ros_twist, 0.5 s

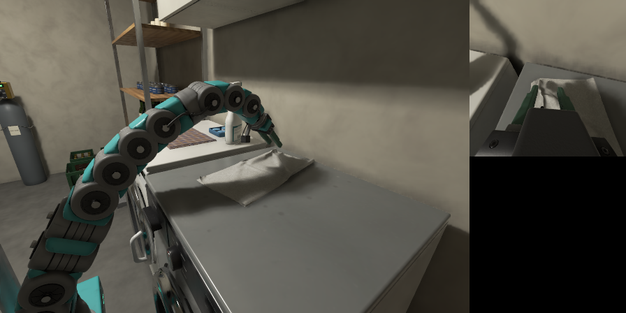R 800 24 908, 71 10 -69, 14 -99 0, 40. Camera 233 -537 1155, 53 77 -37, 83 -56 2

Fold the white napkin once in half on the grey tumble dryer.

twist: {linear: {x: -0.097, y: -0.017, z: 0.013}, angular: {x: -0.03, y: 0.12, z: 0.16}}
gripper: {position: 0.032}
